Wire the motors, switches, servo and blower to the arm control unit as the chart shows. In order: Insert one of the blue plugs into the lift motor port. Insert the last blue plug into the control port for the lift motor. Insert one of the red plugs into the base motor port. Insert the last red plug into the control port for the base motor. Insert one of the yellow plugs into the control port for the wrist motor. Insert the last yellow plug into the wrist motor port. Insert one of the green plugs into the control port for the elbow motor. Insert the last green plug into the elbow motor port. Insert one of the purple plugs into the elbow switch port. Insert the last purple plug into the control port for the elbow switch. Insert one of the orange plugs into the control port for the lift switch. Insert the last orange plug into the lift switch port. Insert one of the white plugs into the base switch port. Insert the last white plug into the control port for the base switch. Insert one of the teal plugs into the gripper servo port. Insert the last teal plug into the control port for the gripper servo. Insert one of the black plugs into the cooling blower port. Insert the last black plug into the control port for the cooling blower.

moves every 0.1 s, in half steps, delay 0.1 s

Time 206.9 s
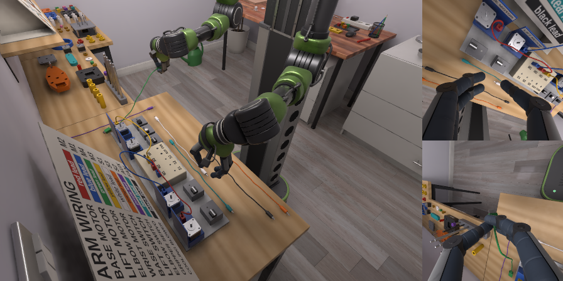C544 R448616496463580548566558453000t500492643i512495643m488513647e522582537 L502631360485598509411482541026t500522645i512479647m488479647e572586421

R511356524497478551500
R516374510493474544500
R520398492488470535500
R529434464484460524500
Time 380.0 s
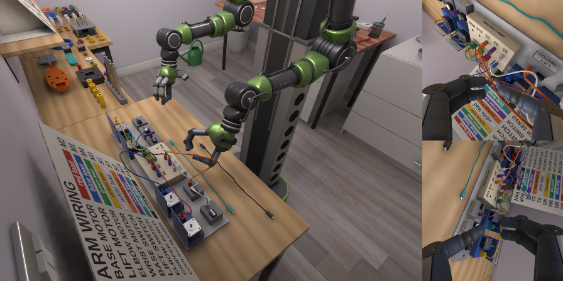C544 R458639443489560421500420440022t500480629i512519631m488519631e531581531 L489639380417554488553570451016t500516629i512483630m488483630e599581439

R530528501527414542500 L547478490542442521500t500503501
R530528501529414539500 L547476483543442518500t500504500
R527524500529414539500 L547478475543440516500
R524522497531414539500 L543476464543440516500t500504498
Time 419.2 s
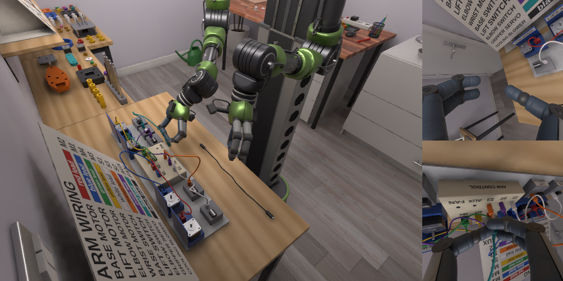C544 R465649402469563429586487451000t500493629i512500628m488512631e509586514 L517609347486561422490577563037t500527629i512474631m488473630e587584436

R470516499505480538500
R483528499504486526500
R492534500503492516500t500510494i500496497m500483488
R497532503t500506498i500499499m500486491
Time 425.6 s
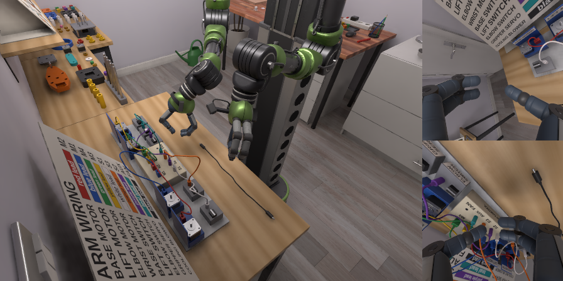C544 R477649412485595474598518510018t500482629i512516630m488517631e509586514 L517609347486561422490577563037t500527629i512474631m488473630e587584436

R564500518554444511500
R558502518554446511500
R553506517554446511500
R546514515555448510500
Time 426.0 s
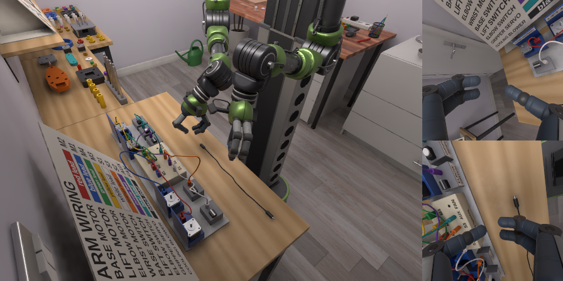C544 R487649415483599501587514548018t500482629i512516630m488517631e509586509 L517609347486561422490577563037t500527629i512474631m488473630e587584436

R541522512557450510500
R538528509559452509500
R533532507559454509500
R531534505557458510500
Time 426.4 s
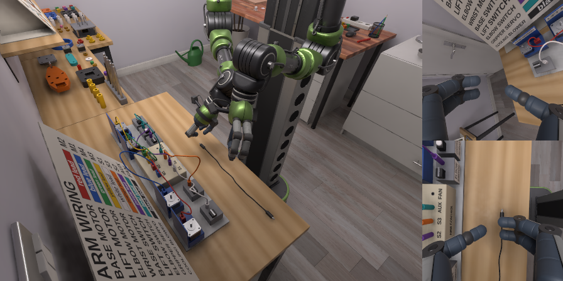C544 R494654418473591530567496574018t500482629i512516630m488517631e511585498 L517609347486561422490577563037t500527629i512474631m488473630e587584436

R526536504553462509500
R522534504544470507500
R516532505535478504500
R510526505521488502500
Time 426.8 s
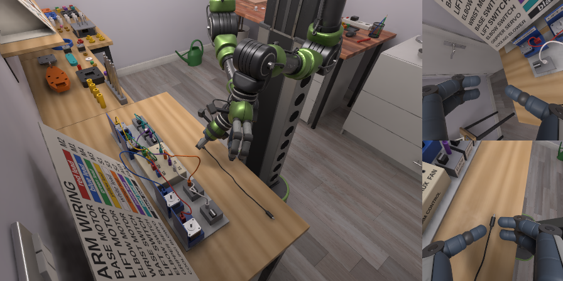C544 R498661419460577550551474582018t500482629i512516630m488517631e514581485 L517609347486561422490577563037t500527629i512474631m488473630e587584436

R506522505511494501500
hold
hold
hold
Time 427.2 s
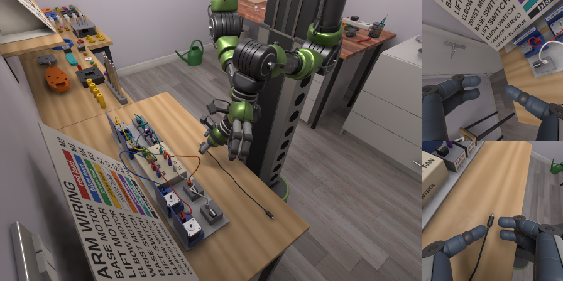C544 R499663419459575551550472582018t500482629i512516630m488517631e515580482 L517609347486561422490577563037t500527629i512474631m488473630e587584436

R499500502
hold
R499502504
R498508507500504500500
R493520511500512500500
R488532514500518500500
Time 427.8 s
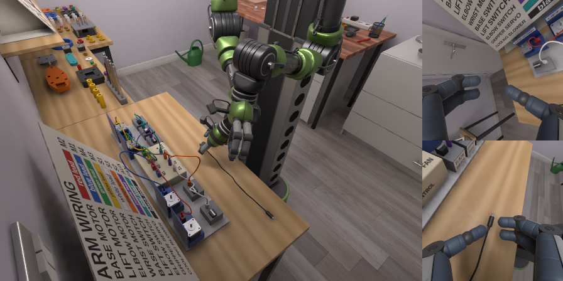C544 R498664419460575552551472581018t500482629i512516630m488517631e515580481 L517609347486561422490577563037t500527629i512474631m488473630e587584436

R485544519498522501500
R488544516498518501500
R491538513498512501500
R496528507
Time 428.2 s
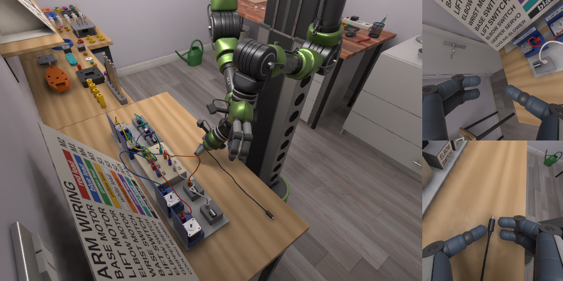C544 R496671422466575556561472574018t500482629i512516630m488517631e514578475 L517609347486561422490577563037t500527629i512474631m488473630e587584436

R498520507
hold
Rt500499501
hold
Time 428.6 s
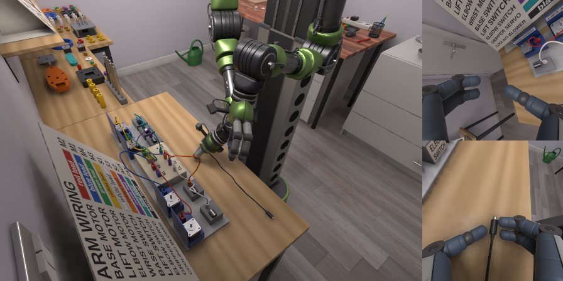C544 R495674422467576556562473574016t500484628i512516630m488517631e515577473 L517609347486561422490577563037t500527629i512474631m488473630e587584437

Rt500502502i500496501m500496500
Rt500503502m500495500
Rt500503501i500495500m500495500
Rt500504501i500494500m500495500
Rt500504501i500494500m500495500
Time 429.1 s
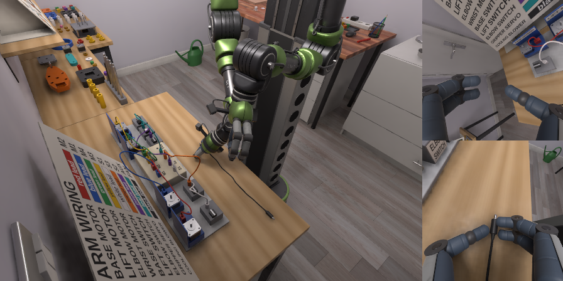C544 R495674422467576556562472574008t500487629i512512631m488514631e515577473 L517609347486561422490577563037t500527629i512474631m488473630e587584436

Rt500504501i500495500m500495500
Rt500505500i500494500m500495500
Rt500501499i500499499m500499500
Rt500506495i500496497m500494497
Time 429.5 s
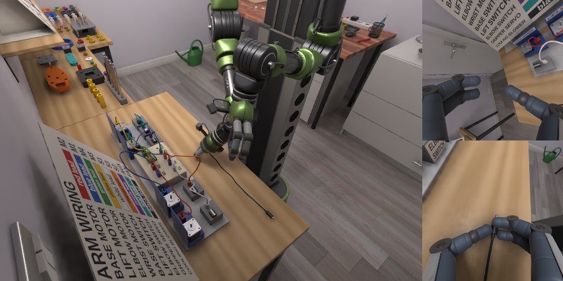C544 R496674422467576556561472574001t500491630i512506631m488513631e515577473 L517609347486561422490577563037t500527629i512474631m488473630e587584436

Rt500511490i500492494m500489494
Rt500515488i500489492m500486492
R501502504500500500500t500512491i500492494m500485492
Rt500511493i500493496
